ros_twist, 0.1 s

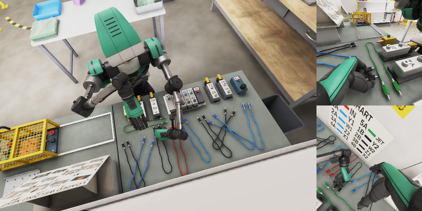R 549 -58 290, 0 0 -100, 100 0 0, 96, tips 15 -12 123, 21 106 124, 4 106 125, -13 107 122, -28 104 102. L 552 15 15, -56 9 -82, 16 99 0, 6, tips 16 -31 124, 16 -60 126, 7 -44 74, -10 -40 66, -21 -39 60. Base. Camera 883 -40 992, -45 11 -89, 41 91 -9

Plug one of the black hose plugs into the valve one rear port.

right_twist: {linear: {x: 0.000, y: 0.000, z: 0.000}, angular: {x: 0.00, y: 0.00, z: 0.00}}
right_gripper: {position: 0.096}
right_thumb: {thumb_x: 0.000, thumb_y: 0.000, thumb_z: 0.000}
right_index: {index_x: 0.000, index_y: 0.000, index_z: 0.000}
right_middle: {middle_x: 0.000, middle_y: 0.000, middle_z: 0.000}
right_ring: {ring_x: 0.000, ring_y: 0.000, ring_z: 0.000}
right_little: {little_x: 0.000, little_y: 0.000, little_z: 0.000}
left_twist: {linear: {x: 0.000, y: 0.000, z: 0.000}, angular: {x: 0.00, y: 0.00, z: 0.00}}
left_gripper: {position: 0.000}
left_thumb: {thumb_x: 0.000, thumb_y: 0.000, thumb_z: 0.000}
left_index: {index_x: 0.002, index_y: 0.017, index_z: 0.000}
left_middle: {middle_x: 0.000, middle_y: 0.000, middle_z: 0.000}
left_ring: {ring_x: 0.000, ring_y: 0.000, ring_z: 0.000}
left_little: {little_x: 0.000, little_y: 0.000, little_z: 0.000}
cmd_vel: {linear: {x: 0.000, y: 0.000}, angular: {z: 0.00}}
